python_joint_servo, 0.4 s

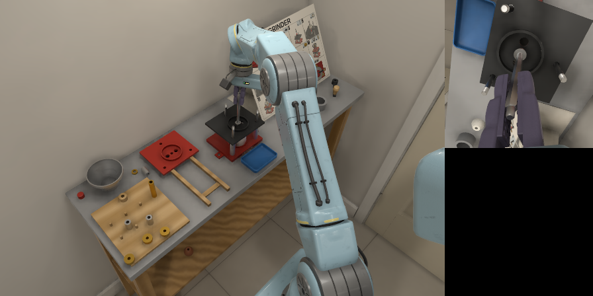R joints 30 49 -1 63 -21 96 -1, 595 -281 997, -13 21 -97, 87 49 -1, 7. Torso joints 524. Base. Camera 19 331 1705, 49 -46 -74, -69 -73 0
arm.servo_j([0.515, 0.857, -0.016, 1.108, -0.373, 1.676, -0.011])
arm.gripper.move(0.007)
torso.move(0.524)
base.move(0.000, 0.000, 0.000)

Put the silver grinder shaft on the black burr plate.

arm.servo_j([0.515, 0.862, -0.015, 1.117, -0.365, 1.658, -0.005])
arm.gripper.move(0.022)
